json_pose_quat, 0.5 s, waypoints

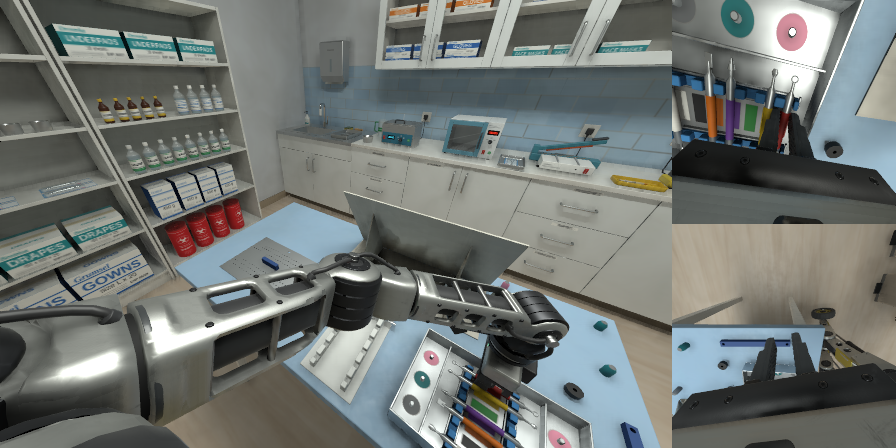R 300 -421 150, 0 0 -100, -100 -9 0, 22. L 437 -130 21, 0 0 -100, 98 -21 0, 14. Base. Camera 119 40 532, 74 38 -55, 46 -89 0
{"right": {"position": [0.300, -0.421, 0.150], "rotation": [0.000, 0.739, -0.674, 0.001], "gripper": 0.022}, "left": {"position": [0.437, -0.130, 0.021], "rotation": [0.001, 0.777, 0.630, 0.001], "gripper": 0.014}, "base": [0.000, 0.000, 0.000]}

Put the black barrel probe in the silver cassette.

{"left": {"position": [0.437, -0.130, 0.037], "rotation": [-0.001, 0.777, 0.630, -0.003], "gripper": 0.024}}
